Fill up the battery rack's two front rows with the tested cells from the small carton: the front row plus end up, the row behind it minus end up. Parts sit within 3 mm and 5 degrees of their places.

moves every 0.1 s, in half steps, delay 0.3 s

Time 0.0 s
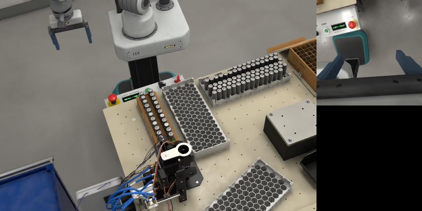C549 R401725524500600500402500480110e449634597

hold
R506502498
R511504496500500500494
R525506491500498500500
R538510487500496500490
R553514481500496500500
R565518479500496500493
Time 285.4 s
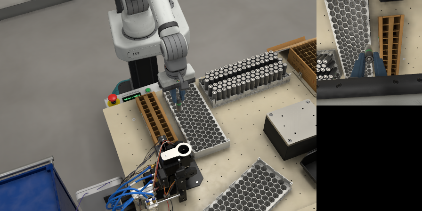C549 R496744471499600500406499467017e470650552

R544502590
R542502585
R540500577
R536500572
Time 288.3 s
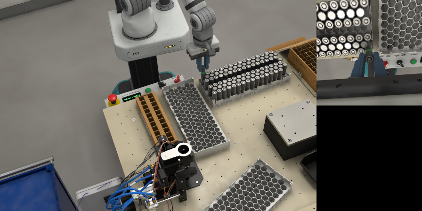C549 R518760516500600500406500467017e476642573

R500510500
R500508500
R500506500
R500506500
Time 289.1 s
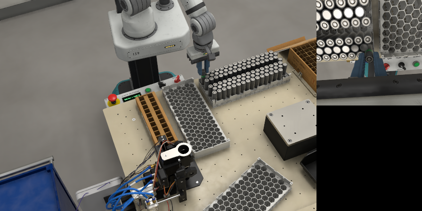C549 R519764516500600500406500467017e478643571

hold
R498502501
R500504500
R500506500
R500504500
R501504502
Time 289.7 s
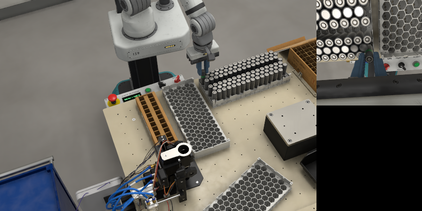C549 R518765516500600500406500467017e478643571

R501504502
R500506500
hold
hold
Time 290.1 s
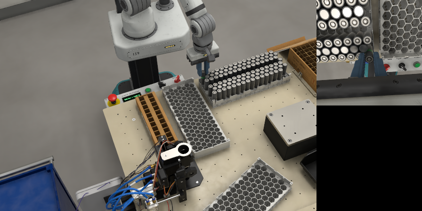C549 R518766516500600500406500467017e479643570

hold
R500500500500500500514
R500500500500500500509
hold
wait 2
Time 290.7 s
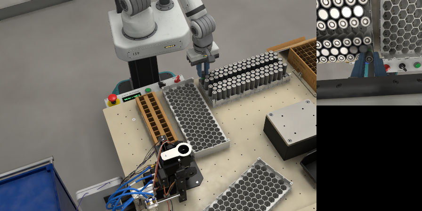C549 R518767516500600500406500467017e479644570

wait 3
R500494500
R500484500500500500514
R498470501
R498456501500500500528
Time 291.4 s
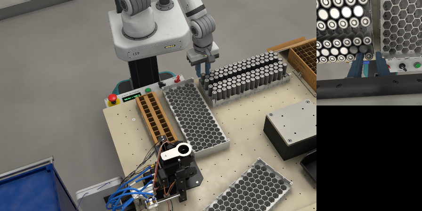C549 R518767516500600500406500467026e479643570

R496444499
R487436500500500500531
R469434502
R451436505500500500527
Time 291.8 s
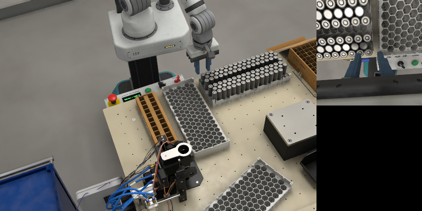C549 R518759516500600500406500467042e475641574

R438446505
R434456504500500500523
R438468505
R446474504501500502519
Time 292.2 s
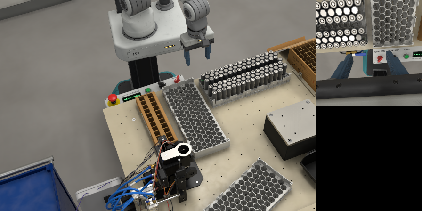C549 R510745516500600500406500466078e466637584

R459480504
R469484502
R478490504
R486494503
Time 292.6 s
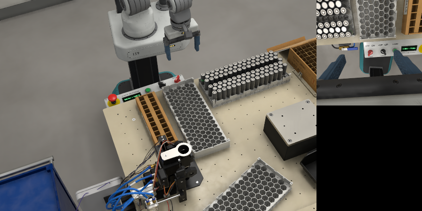C549 R499739517500600500406500466105e461635589

hold
hold
hold
hold
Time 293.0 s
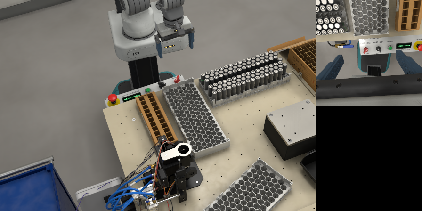C549 R494737518500600500406500466110e459635592

hold
hold
hold
hold
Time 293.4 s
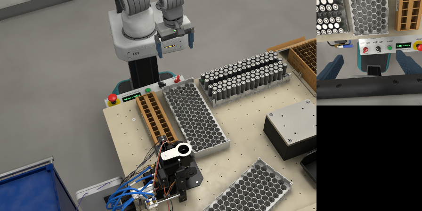C549 R494737518500600500406500466110e459635592

hold
hold
hold
hold
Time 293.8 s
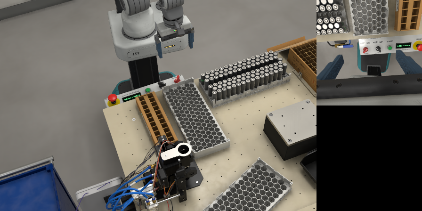C549 R494737518500600500406500466110e459635592

done
